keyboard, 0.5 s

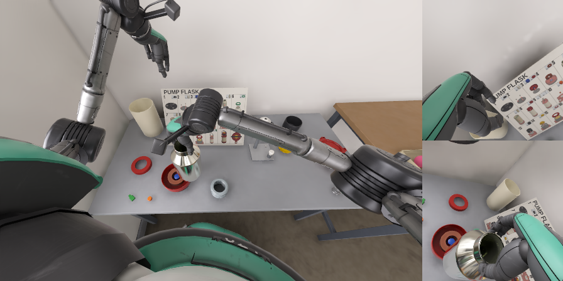R -99 368 265, 1 100 0, -73 0 68, 51, tips 15 14 125, 24 79 125, 6 80 125, -10 42 57, -22 42 51. L -163 232 492, 0 100 0, -5 0 -100, 12, tips 15 -28 125, 15 -66 125, 6 -44 74, -10 -40 66, -22 -39 59. Base. Head 19 48. Camera 1343, -2 79 61, 100 2 0

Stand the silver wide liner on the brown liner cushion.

R> a63 f13 s1 x15 L> x1
